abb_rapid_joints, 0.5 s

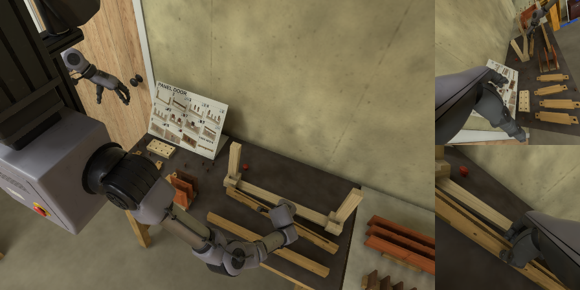R joints 2 41 52 -106 31 137, 456 -537 41, 2 0 -100, 100 -7 2, 16, tips 15 31 124, 22 62 125, 5 62 125, -12 42 56, -28 40 51. L joints 22 41 107 -107 96 143, 440 260 374, 0 1 -100, -50 87 1, 96, tips 15 12 123, 26 -105 124, 5 -106 125, -16 -106 122, -40 -102 103. Torso joints 730. Base. Camera -193 -538 1141, 60 29 -74, 45 -89 2
T_ROB_R: MoveAbsJ [2.1,40.6,51.6,-105.6,30.5,137.3], vmax, fine, tool0;
T_ROB_R: g_MoveTo 15.7;
T_ROB_R: Set_thumb [15.0,31.0,123.6];
T_ROB_R: Set_index [21.8,61.9,125.5];
T_ROB_R: Set_middle [5.0,61.5,124.9];
T_ROB_R: Set_ring [-11.7,42.1,56.2];
T_ROB_R: Set_little [-27.6,39.7,51.3];
T_ROB_L: MoveAbsJ [21.6,41.0,107.1,-107.0,96.2,142.7], vmax, fine, tool0;
T_ROB_L: g_MoveTo 96.0;
T_ROB_L: Set_thumb [15.0,12.0,123.1];
T_ROB_L: Set_index [25.9,-105.4,124.4];
T_ROB_L: Set_middle [5.0,-106.2,125.3];
T_ROB_L: Set_ring [-16.1,-106.3,121.7];
T_ROB_L: Set_little [-39.7,-102.0,103.2];
Set_torso [730.0];
Set_base [0.0,0.0,0.0];

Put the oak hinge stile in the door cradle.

T_ROB_R: MoveAbsJ [1.4,42.0,54.2,-107.4,31.6,141.0], vmax, fine, tool0;
T_ROB_R: g_MoveTo 1.1;
T_ROB_R: Set_thumb [19.9,64.9,107.6];
T_ROB_R: Set_index [19.8,42.5,118.0];
T_ROB_R: Set_middle [5.0,44.2,116.5];
T_ROB_R: Set_ring [-11.6,42.6,55.9];
T_ROB_R: Set_little [-27.5,40.2,50.4];
T_ROB_L: MoveAbsJ [21.6,40.9,107.1,-107.0,96.2,142.7], vmax, fine, tool0;
